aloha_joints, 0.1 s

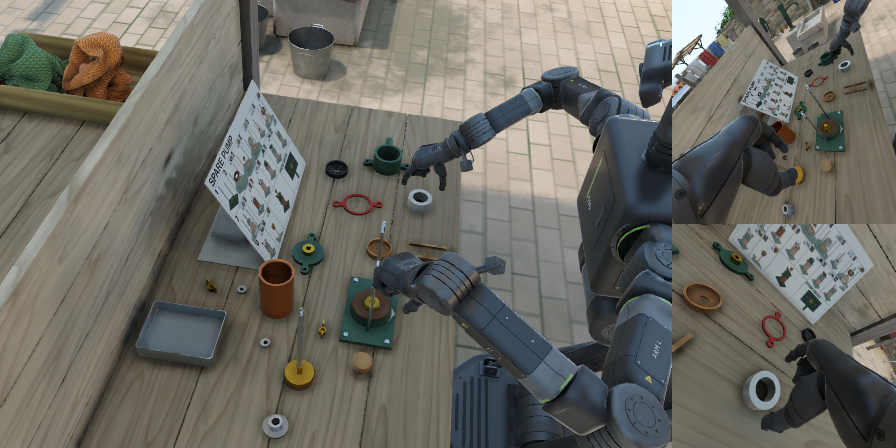R joints 25 69 -43 126 32 -67 54, 407 -312 840, 0 -8 -100, 100 0 0, 59, tips 15 -4 124, 15 97 125, 6 43 74, -10 40 66, -22 39 60. L joints 97 73 -75 101 115 -72 -28, 446 301 1102, 5 -8 -100, -54 84 -9, 14, tips 15 -26 124, 15 -67 125, 7 -43 74, -10 -40 66, -22 -40 59. Torso joints 293. Base. Camera 499 1033 2000, 7 -70 -71, -99 -16 6
[1.691, 1.280, -1.302, 1.763, 2.011, -1.251, -0.497, 0.14, 0.015, -0.026, 0.124, 0.015, -0.067, 0.125, 0.007, -0.043, 0.074, -0.010, -0.040, 0.066, -0.022, -0.040, 0.059, 0.442, 1.202, -0.742, 2.192, 0.554, -1.170, 0.938, 0.61, 0.015, -0.004, 0.124, 0.015, 0.097, 0.125, 0.006, 0.043, 0.074, -0.010, 0.040, 0.066, -0.022, 0.039, 0.060, 0.293, 0.000, 0.000, 0.000]

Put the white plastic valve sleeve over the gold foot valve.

[1.693, 1.278, -1.297, 1.745, 2.023, -1.273, -0.518, 0.14, 0.015, -0.027, 0.124, 0.015, -0.067, 0.125, 0.007, -0.043, 0.074, -0.010, -0.040, 0.066, -0.021, -0.039, 0.059, 0.432, 1.196, -0.748, 2.185, 0.537, -1.159, 0.940, 0.62, 0.015, -0.004, 0.124, 0.015, 0.097, 0.125, 0.006, 0.044, 0.074, -0.010, 0.040, 0.067, -0.021, 0.039, 0.060, 0.293, 0.000, 0.000, 0.000]
